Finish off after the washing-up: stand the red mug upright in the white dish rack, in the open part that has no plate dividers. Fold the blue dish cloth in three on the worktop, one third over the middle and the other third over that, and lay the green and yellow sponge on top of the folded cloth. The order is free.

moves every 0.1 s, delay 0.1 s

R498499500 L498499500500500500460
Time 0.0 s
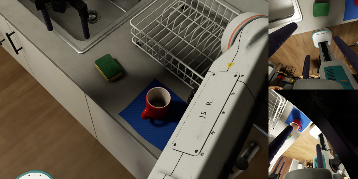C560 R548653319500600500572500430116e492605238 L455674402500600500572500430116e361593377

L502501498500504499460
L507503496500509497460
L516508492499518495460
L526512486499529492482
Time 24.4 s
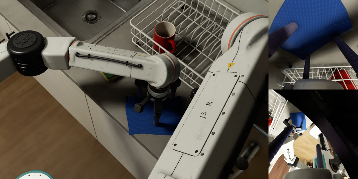C560 R548653319500600500572500430116e492605238 L522736365501600505422498563116e424679378

L504502494501533500500e502508492
L501502491501531500500e501508495
L497502489501528500500e500508498
L492502487501520499500
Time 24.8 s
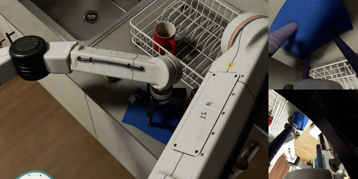C560 R548653319500600500572500430116e492605239 L524736362503600504460498592115e425682377

L487502485501511499500
L483503483
L481503482500501500500
L481503483e494507508
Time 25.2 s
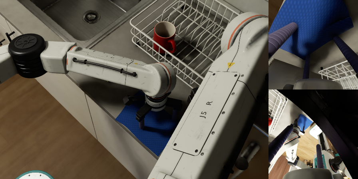C560 R548653319500600500572500430116e492605239 L519736355505600504474497596115e421683382

L483503485e497506505
L488503489e499504502
L492503492e498505501
L494503496
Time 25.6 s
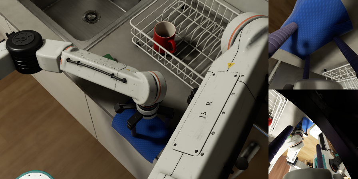C560 R548653319500600500572500430116e492605238 L513736349505600504474497596115e420684385

hold
hold
hold
hold
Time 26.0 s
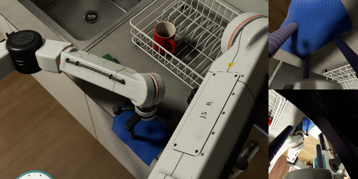C560 R548653319500600500572500430116e492605238 L512736349504600504474497596115e420684385

hold
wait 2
L498498500
L497493499
L492486494502500498500
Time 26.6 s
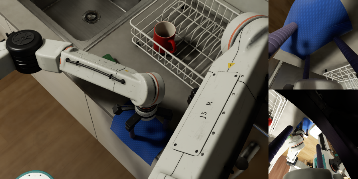C560 R548653319500600500572500430116e492605238 L512735348504600504474497596116e420683385

L487481488505500496500
L481486482508499492500e495491509
L477493478510499490500e494495509
L476503478513500487500e495498507
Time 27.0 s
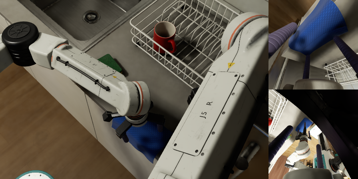C560 R548653319500600500572500430116e492605238 L505730341515598515472489595116e417679390

L477510478516500484500e499500501
L482517483518500483500e503501496
L488519488519500482500e507500491
L493520494519500481500e510503486
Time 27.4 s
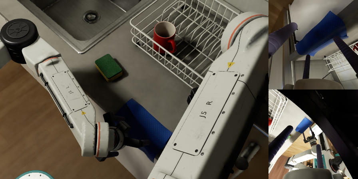C560 R548653319500600500572500430116e492605239 L497737334539583540467472590116e417679389

L497518498520500481500e512502483
L499516501520500481500e514506478
L501512502520500481500e514507477
L504508505517500483500e512506479
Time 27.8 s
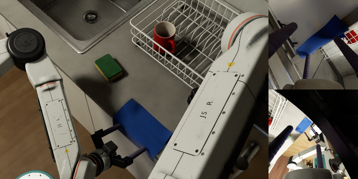C560 R548653319500600500572500430116e492605239 L497745334560552561456457579116e423680380

L508505509514500486500e508509484
L512502514510500490500
L515499518507500493500
L514495517505500495500e501495499
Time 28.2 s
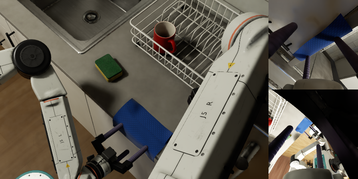C560 R548653319500600500572500430116e492605239 L503746340567530568448452571116e426681376

L509493511503500497500e500496501
L502491504e500496501
L496489497e499498502
L492488493
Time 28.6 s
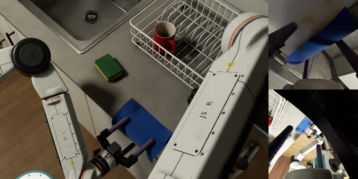C560 R548653319500600500572500430116e492605239 L505743342567526569447452570116e425680376

L490489492
L492487493501500499500
L494483495e500498500
L496480497500500500500e498493505
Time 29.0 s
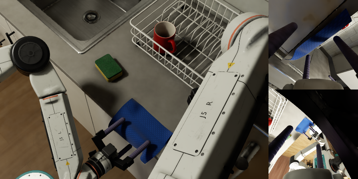C560 R548653319500600500572500430116e492604239 L503737339568526569447452570116e425679377

L498478500e498490505
L500478501e498489505
R498498500 L501478502500500500500e498490504
L504481506498500502500
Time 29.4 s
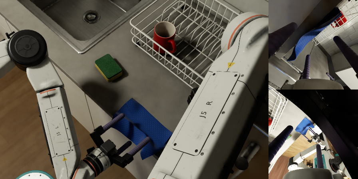C560 R548653319500600500572500430116e492605239 L503728339568526569448452570116e424674379

L508484510497500503500
L511488512495500504500
L512492514493499506500e493493511
L512495515492500508500e492497512
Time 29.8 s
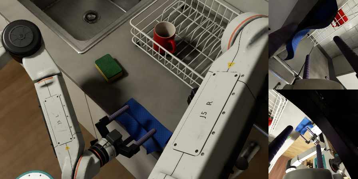C560 R548653319500600500572500430116e492604239 L508722344565536567450454573116e421669383

L512500514490500510500e491498513
L512502514489500511500e491501513
L511504513488501511500e493504510
L510508511488501511500e493507510
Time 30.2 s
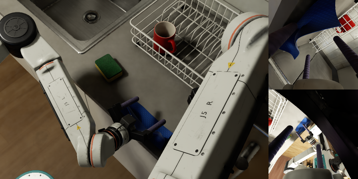C560 R548653319500600500572500430116e492605239 L514724351557557559458459581116e418669388

L508510510487500511500e495509507
Re502500502 L506511508486500513500e497508504
L505512506485501515500e499511502
L505508506483500516500e501510499
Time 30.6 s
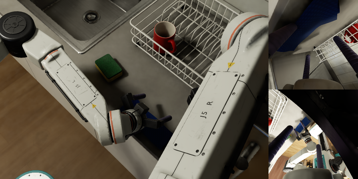C560 R548653319500600500572500430116e492604238 L518729354543578545466468588116e416672390

L504505506481500518500e505508494
L505501507482500517500e506508491
L507498509484500514500
L507499509488500511500
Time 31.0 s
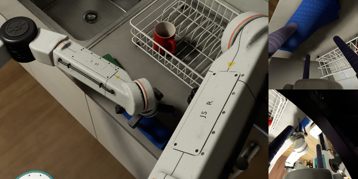C560 R548653319500600500572500430116e492605238 L521731358521596521471485595116e419675387

L507499509491500508500
L504498505495500505500
L500498502
hold
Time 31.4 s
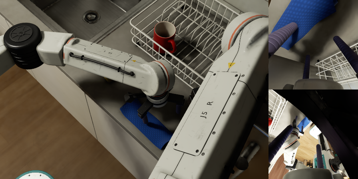C560 R548653319500600500572500430116e492605238 L524731360512599512472491596116e422674382

hold
L499494500
L498489501500499500500
L493482505499496500500
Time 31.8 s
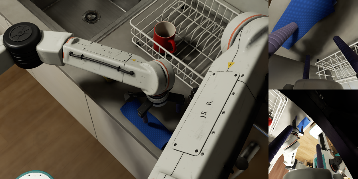C560 R548653319500600500572500430116e492605238 L523728360512598513472491596116e422673383

L486477511498490499500e492490512
L476478522496482499500e483491523
L468481530494475500500e476488529
L463484535494470500500e471487532
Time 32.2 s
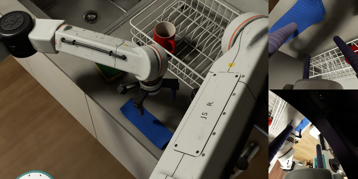C560 R548653319500600500572500430116e492605239 L514719369510599510448497585116e414667393

L460487536494469500500e469488532
L459489537494468501500e468485529
L459493538495467502500e465485526
L459495538495467502500e467488523
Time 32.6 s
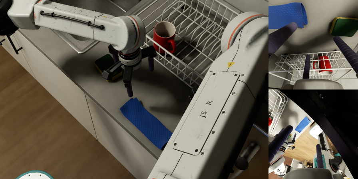C560 R548653319500600500572500430116e492605238 L497715386507600506414503551116e398661407

L459497538495467503500e465491521
L459499537495468503500e467491518
L463500534496470503500e470492514
L472500526498477502500e479494509
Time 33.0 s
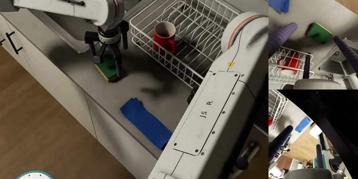C560 R548653319500600500572500430116e492605238 L480715402502600501400502504116e382656416

L482499516499486502500e487498505
L491499507499494501500
hold
hold
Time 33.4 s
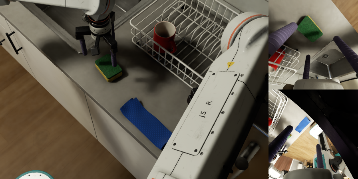C560 R548653319500600500572500430116e492605238 L476715406501600500400501491116e377656418

hold
L499504500
L500510499500499500500
L501519498
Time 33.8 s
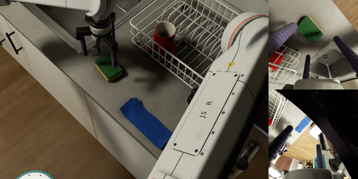C560 R548653319500600500572500430116e492605238 L476717406500600500400500491116e378657418

L502526498500499500500
L502529499500499500500e507518500
L501528500e503519501
L499524500e502516501
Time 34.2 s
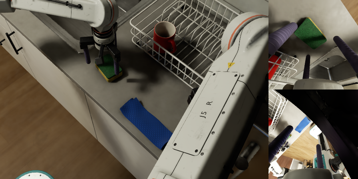C560 R548653319500600500572500430116e492605238 L478730405500600500401500490116e380663418

L498518500e503512500
L498512499e502509500
L498506499e501505500
L499501500e501504500
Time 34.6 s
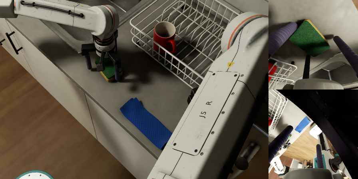C560 R548653319500600500572500430116e492605238 L477736405500600500401500490116e379666418

hold
hold
L498500500500500500460
L498499500500500500460
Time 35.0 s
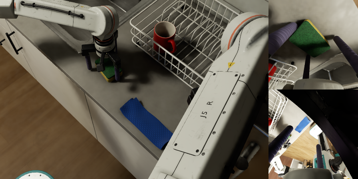C560 R548653319500600500572500430116e492604238 L477736405500600500401500490114e379667418

L499498500500500500460
L499498500500500500471
hold
hold
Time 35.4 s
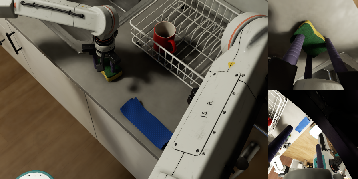C560 R548653319500600500572500430116e492604238 L477736405500600500401500490064e380667418

hold
L499496500
L498491500
L498483499
L499477499
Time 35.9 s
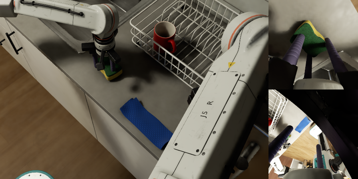C560 R548653319500600500572500430116e492604238 L477732405500600500401500490063e379664418

L499474500
L498475500e501492498
L498481500
L499488500
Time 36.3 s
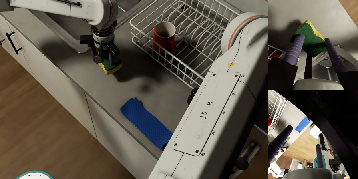C560 R548653319500600500572500430116e492605238 L477722405500600500401500490063e379660418

hold
hold
hold
hold
L502499494500499500500
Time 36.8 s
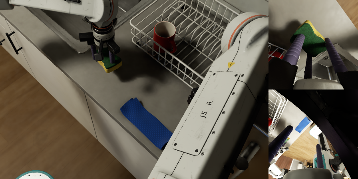C560 R548653319500600500572500430116e492605238 L477721405500600500401500490063e379659417

L507498486
L515498475501498500500
L521499465501497499500e527498486
L523499458500497499500e531500483
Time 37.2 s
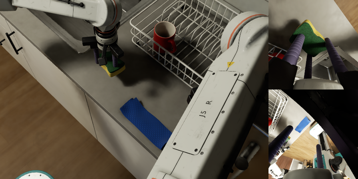C560 R548653319500600500572500430116e492605238 L483721397500600500401500487063e387657413

L524499457500496500500e533498479
L525498457500496500500e534497476
L525498456500496499500e533498475
L525498456500496499500e531498473
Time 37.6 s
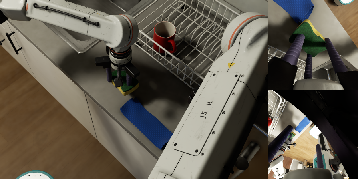C560 R548653319500600500572500430116e492605238 L494721378499600500402499481063e401655403

L525498457500497499500e532499470
L524500459500497499500e529502470
L521503463500497499500e525504472
L516509471499497499500e521507477
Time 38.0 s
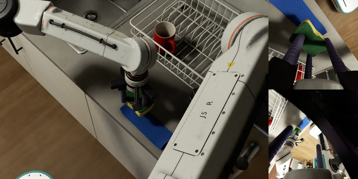C560 R548653319500600500572500430116e492605238 L506721359500600501403500476063e414654390

L511514480e515511484
L505518489500499499500e511513490
L501520495e506514496
L499517498
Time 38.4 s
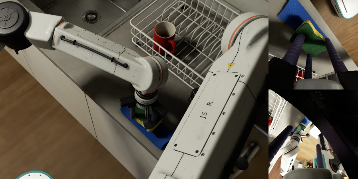C560 R548653319500600500572500430116e492605238 L511728351500600500404500473063e419659386

L499513500
L499508500
L498504500500500500534
L498501500
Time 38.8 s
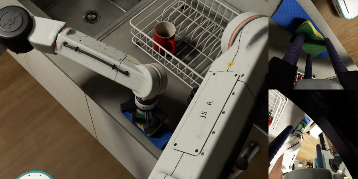C560 R548653319500600500572500430116e492605238 L511734351500600500404500473063e419661386

hold
hold
hold
hold
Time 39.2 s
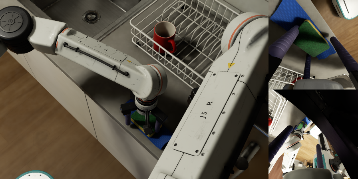C560 R548653319500600500572500430116e492605238 L511734351500600500404500473097e419661386

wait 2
L499495500
L498489500
L498480499
L497472499e500490497
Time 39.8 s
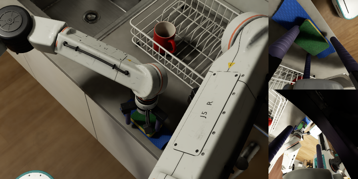C560 R548653319500600500572500430116e492605238 L511731351500600500404500473097e418658386

L495465497e499486497
L493460495e498480496
L491455492e497477495
L489452489e496475494
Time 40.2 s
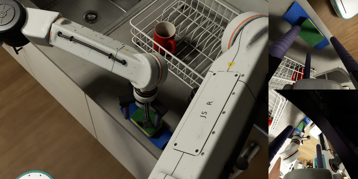C560 R548653319500600500572500430116e492605238 L509715349500600500404500473097e416649385

L488452489e495474493
L488456490e495476492
L491467493e496483493
L494479496e499491494
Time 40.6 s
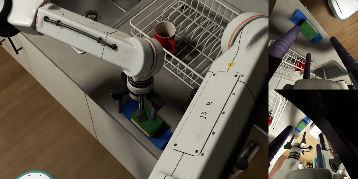C560 R548653319500600500572500430116e492605238 L505695345501600500404501473097e413638383

L496490498
hold
hold
hold
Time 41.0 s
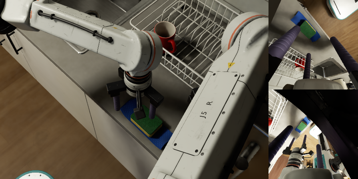C560 R548653319500600500572500430116e492605239 L504691344500600500404500473097e413636382

hold
hold
hold
hold
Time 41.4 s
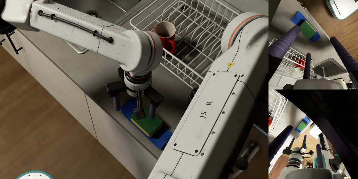C560 R548653319500600500572500430116e492605239 L504692344500600500404500473097e413637382

hold
hold
